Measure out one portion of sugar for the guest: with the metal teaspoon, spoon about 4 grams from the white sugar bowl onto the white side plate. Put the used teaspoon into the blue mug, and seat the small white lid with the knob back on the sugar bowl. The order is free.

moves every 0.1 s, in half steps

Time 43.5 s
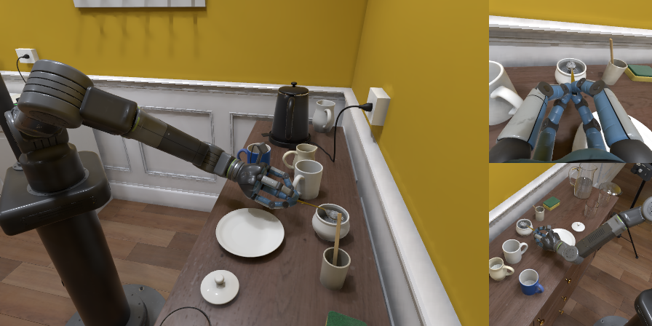C530 R528605390589521458455562435000t500494645i510500645m500509646r494500645e412537376

R483482505487500469500
R485482506489500474500t500516489i480502487m500473481r525500482e510514502
Rt500512492i485502491m501478486r519499487
hold
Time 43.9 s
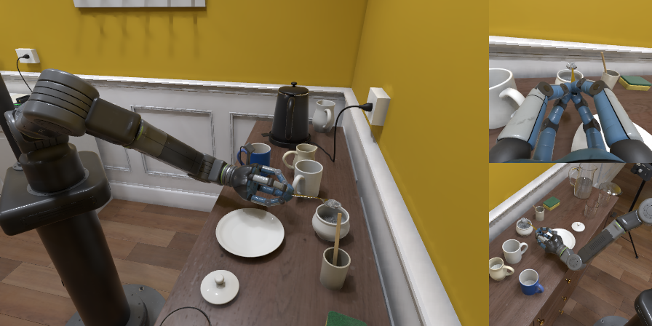C530 R525602391591503458466563431000t500494645i510500645m499509646r493501646e413540376

hold
Ri485503491
hold
hold
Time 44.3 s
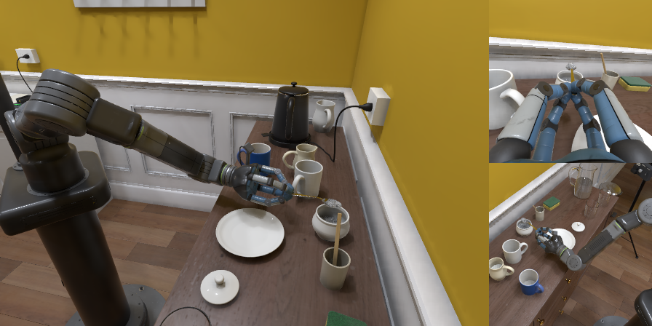C530 R525601391591503458466563431000t500493645i510500645m499509646r493500645e413540376

hold
hold
hold
hold
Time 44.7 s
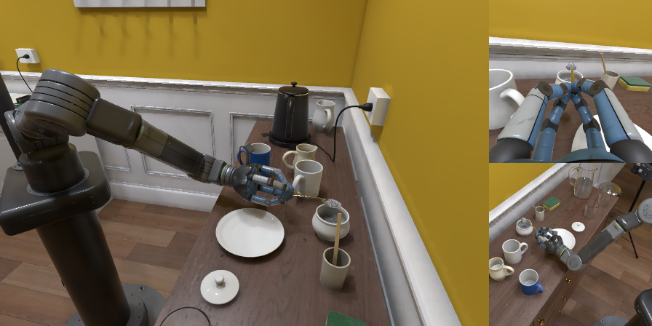C530 R525602391591503458466563431000t500493645i510500645m499509646r493500645e413540376

hold
hold
hold
hold
